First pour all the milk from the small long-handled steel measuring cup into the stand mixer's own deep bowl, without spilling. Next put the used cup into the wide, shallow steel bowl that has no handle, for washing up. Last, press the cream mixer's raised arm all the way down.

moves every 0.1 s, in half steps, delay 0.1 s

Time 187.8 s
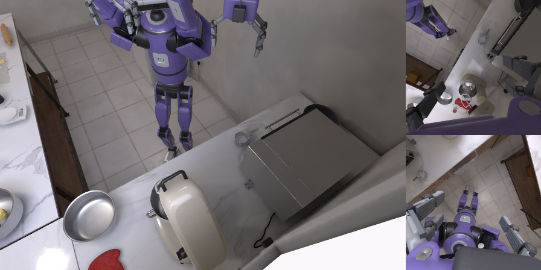C555 R423603438500600500402500522128e366571493 L528603407500600500598500478128e472571463

hold
L507504499501500498500
L517508498500502496500
L536516496498504490500
L555524494499506484497
L575534494502508479500e508508484
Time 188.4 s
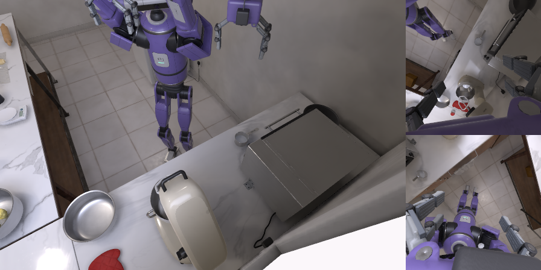C555 R423603438500600500402500522128e366571493 L535606406507600500597493476125e473572461

L598542494503510472497e510510480
L615546499507514465500e508514475
L630548506510520458496
L636550512517524455500
L639544518522524453496e506526463
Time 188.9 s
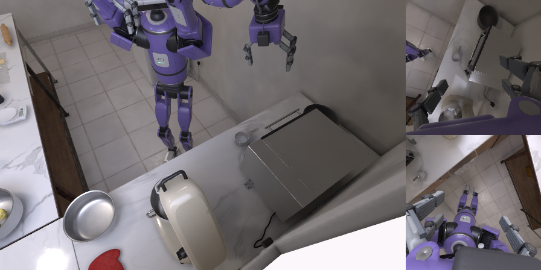C555 R423603438500600500402500522128e366571493 L567619407539592504585466459119e476577453

L639542522528528451500e506528463
L640538530536532449494e502536456
L640534534545536444500e503546447
L636534537554540443493
L622536534565544444500
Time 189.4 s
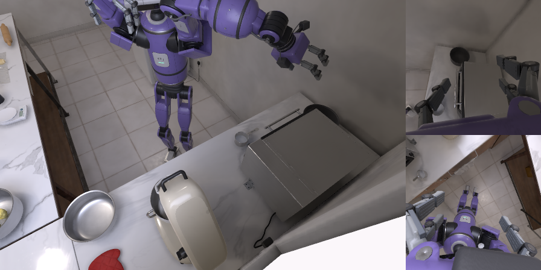C555 R423603439500600500402500522128e366571493 L605630415579560514546457422105e479587440

L606534530571544445492
L583536527575544446500
L560540527576542449500
L538544526575540451491
L520552526577538452500e519722433
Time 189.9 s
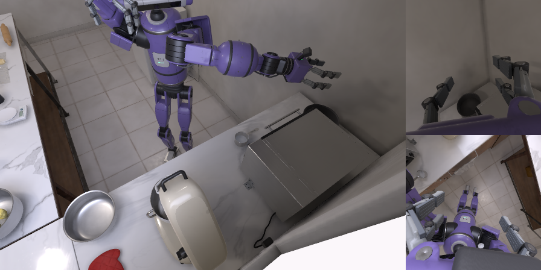C555 R423603438500600500402500522128e366571493 L626640423600509501500512401090e481626417

L503554529578536450488e530708464
L486546531574534448500e540700489
L470542532572534447487e546714515
L456546524571536449500
L444550516573540450486
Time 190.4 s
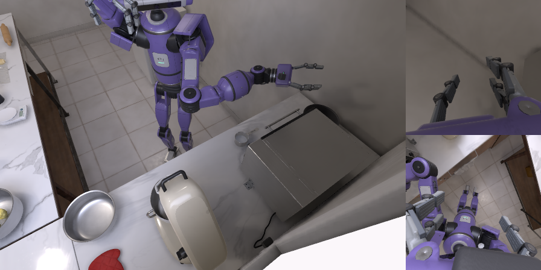C555 R423603439500600500402500522128e366571493 L621653430589476462493576435068e491682416

L433560508575544451500
L426568504576548454488e573678621
L421580500577552456500e573646632
L421590500577554456500e573622641
L422598503576556458500e571598642
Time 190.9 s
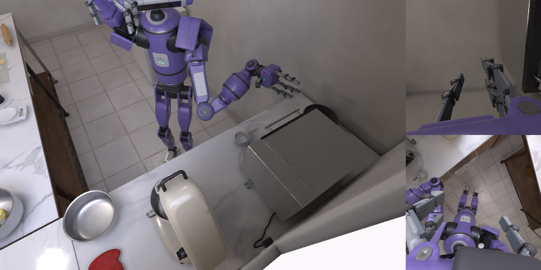C555 R423603439500600500402500522128e366571493 L600672431552491415518598500048e509727448

L426602504574556457500e566574638
L433604508570560455500e562554633
L440602512565562453500e558536622
L449592512557562451500e558528636
L456586511551564450500e567518674
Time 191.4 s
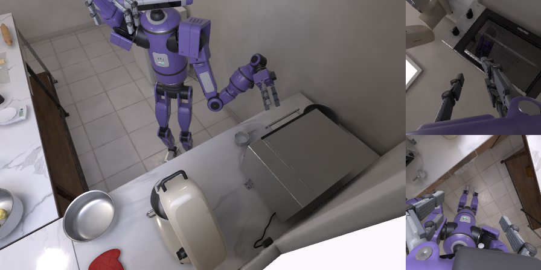C555 R423603438500600500402500522128e366571493 L583699433508537407567567532048e524741484

L463584510546568450500e580492701
L467582512540574449500e592456701
L473580513534578448500e601422679
L478576511531580449500e598408627
L485570508526582450500e591404572
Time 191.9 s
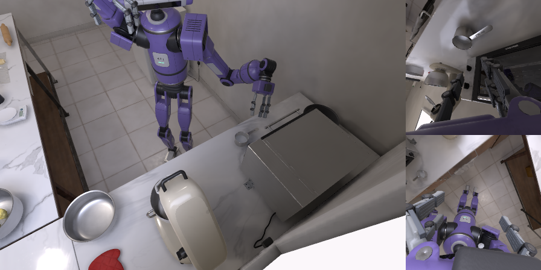C555 R423603439500600500402500522128e366571493 L574721436479572434598517488048e549728531

L493562505521584455500
L500554509518580460500
L503542506516574465500e561426500
L506532505512560472500e554430501
L508522506509548478500
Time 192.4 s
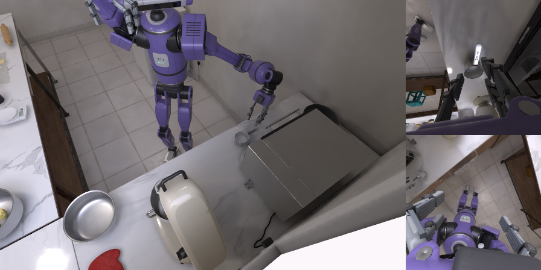C555 R423603439500600500402500522128e366571493 L574734437472590466568493427048e566708533

L507514504506534485500
L504508500505520491500
L502504501502510496500
L502500501
hold
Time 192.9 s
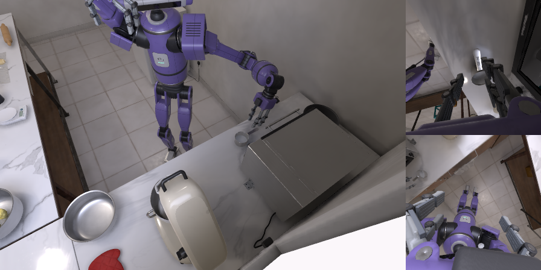C555 R423603438500600500402500522128e366571493 L575736438473593474552492415048e570704531

hold
hold
L503508495500500500497
L506516492
L513526489501500498495
L515534485
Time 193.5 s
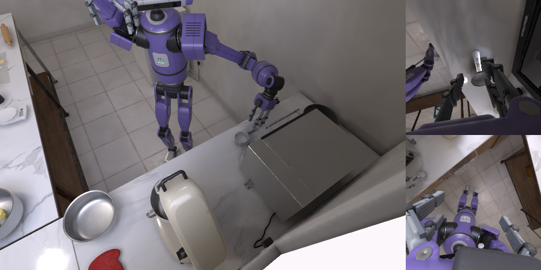C555 R423603438500600500402500522128e366571493 L576739437473593474552492415047e569705530

L513540484500500500497
L508542484498500499497
L502538488
L497532489
L495526493
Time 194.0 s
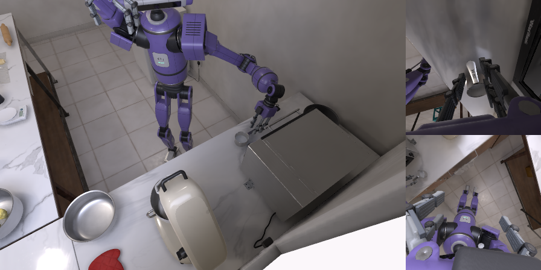C555 R423603438500600500402500522128e366571493 L578749433474593474552491415040e568708527

L494520495
L496516495
L496510498
hold
L500500500
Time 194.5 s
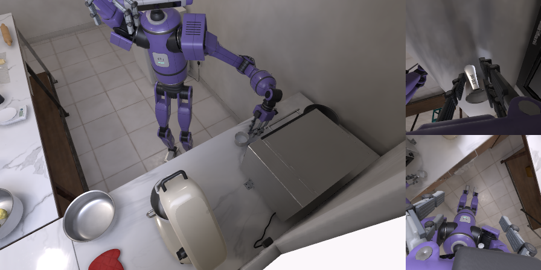C555 R423603438500600500402500522128e366571493 L577754432474593474552491415040e567710527

hold
L500500500500500500460
hold
hold
hold
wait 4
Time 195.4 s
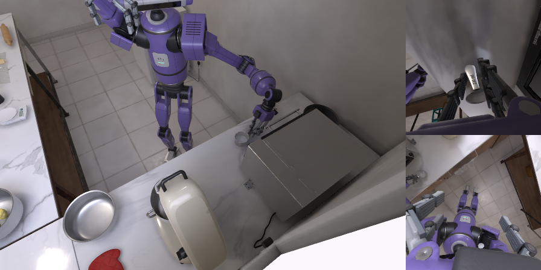C555 R423603438500600500402500522128e366571493 L577754432474593474552491415018e567710527

hold
hold
hold
hold
L500496500
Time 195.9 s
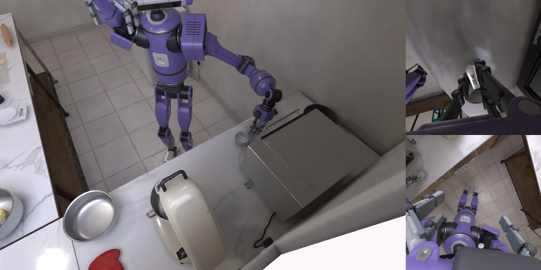C555 R423603438500600500402500522128e366571493 L577754432474593474552491415018e567710527

L499492502
L496486503
L490480502
L481470497
L472462492
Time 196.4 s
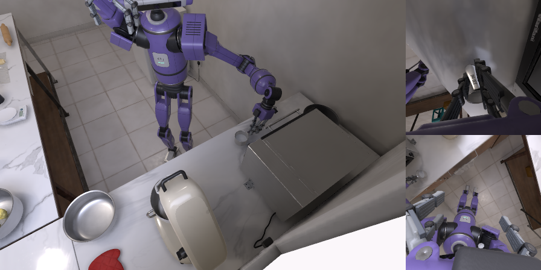C555 R423603438500600500402500522128e366571493 L575749432475593474552491415018e568708527

L461456484
L450452474501502503500
L440448464501504503500e509496460
L435448460499504502500e509496448
L434448457500504500500e511492445
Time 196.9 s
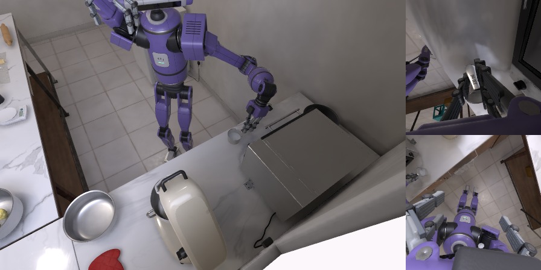C555 R423603438500600500402500522128e366571493 L561736424474593475551491414018e570706519

L439450457499504502500e513484444
L449454460499504502500e522464457
L459464470e524456467
L473476479
L484486487
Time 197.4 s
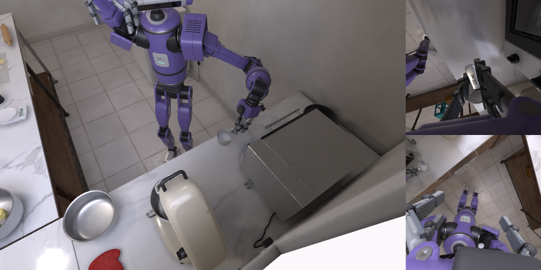C555 R423603438500600500402500522128e366571493 L548726415474594476548491413018e575699507

L493490492
L496498498499502502500
hold
L502500501
L501498498
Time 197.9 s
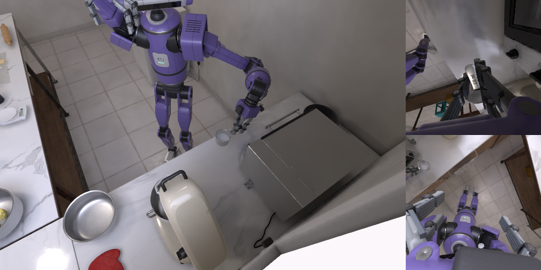C555 R423603438500600500402500522128e366571493 L547725414473593476548491412018e575698506

L495494493
L487486486
L479476476
L469468464499502502500
L461460448499504502500
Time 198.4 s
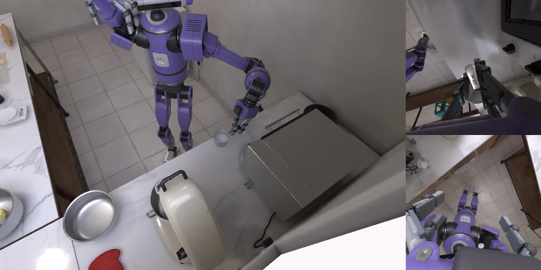C555 R423603439500600500402500522128e366571493 L543720409472593476547492412018e576696499

L454452436497504501500
L452448428497504501500
L455448422497506501500
L459452418497506501500
L461456414497504501500e472470407
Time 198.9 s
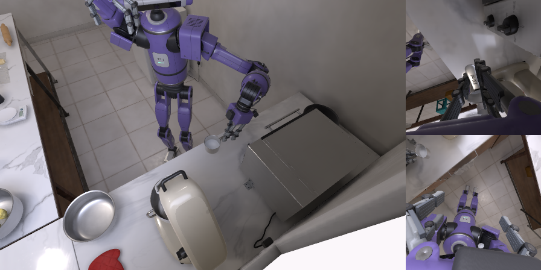C555 R423603438500600500402500522128e366571493 L530707389472593478543491410018e574685475

L463460411496504500500e464478409
L465464407494506499500
L466470404492506498500
L466476404490506497500
L467482402487504495500
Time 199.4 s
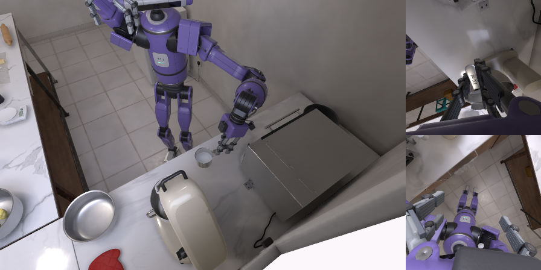C555 R423603438500600500402500522128e366571493 L521698364472593476537487408018e562678450

L468488400486504493500
L466494401486506493500
L464498400484506492500
L463502406483504489500
L464504414481504488500
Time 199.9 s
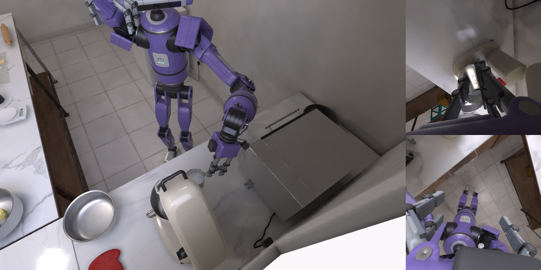C555 R423603438500600500402500522128e366571493 L512696337479592466532474409018e545674433

L466504431479504489500
L471502451477504488500
L478500473474502484500
L483496489472500484500
L487496503472502484500
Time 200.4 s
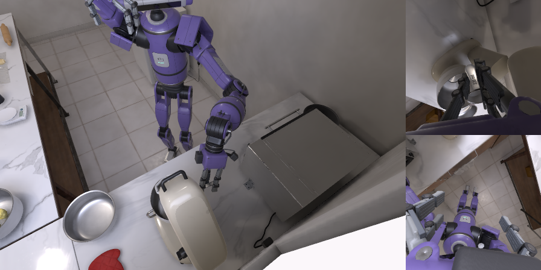C555 R423603438500600500402500522128e366571493 L506696325491585447525451417018e541676430

L490494511472502484500
L492494512471500483500
L493494510471500483500
L494496508472502484500
L494498508473502482500
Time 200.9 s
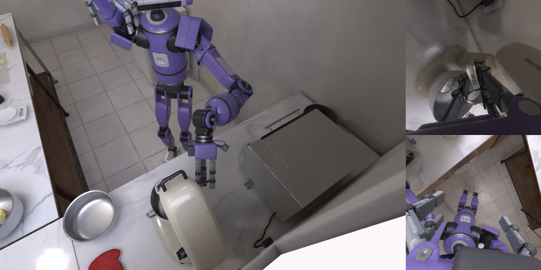C555 R423603438500600500402500522128e366571493 L503695328503568426514427433018e548681437

L495502506473500482500
L495502506471500483500
L495502506471500483500
L495504509472500481500
L495506509472500481500
